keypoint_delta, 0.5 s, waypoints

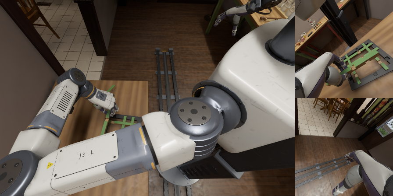R 456 455 741, 0 100 0, -64 0 77, 96, tips 15 -12 123, 21 106 124, 4 106 125, -13 107 122, -28 104 102. L -167 594 271, -7 100 -3, -99 -7 11, 8, tips 15 -37 123, 23 -60 125, 5 -60 124, -10 -43 56, -22 -41 51. Base. Camera 733, 3 86 51, 100 -3 0

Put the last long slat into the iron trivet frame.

R500500500 L494502451505501499489500499t502478490i499511496m500511495r500500500l501500500 B500500500
